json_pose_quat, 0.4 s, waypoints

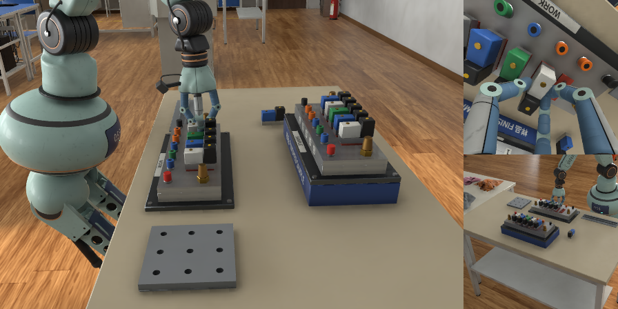R 325 -231 905, 4 -6 -100, -2 100 -6, 16, tips 0 -23 146, 5 11 140, -6 11 140. Base. Camera 376 -1178 1294, 2 90 -44, 100 -3 -2
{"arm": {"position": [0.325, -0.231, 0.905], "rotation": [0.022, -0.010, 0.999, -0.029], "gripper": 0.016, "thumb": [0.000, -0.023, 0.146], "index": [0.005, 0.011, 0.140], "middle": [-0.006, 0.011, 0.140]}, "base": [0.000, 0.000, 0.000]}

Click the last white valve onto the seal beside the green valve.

{"arm": {"position": [0.325, -0.231, 0.892], "rotation": [0.020, -0.010, 0.999, -0.028], "gripper": 0.001, "thumb": [0.000, 0.005, 0.131], "index": [-0.012, -0.007, 0.124], "middle": [0.011, -0.007, 0.125]}}
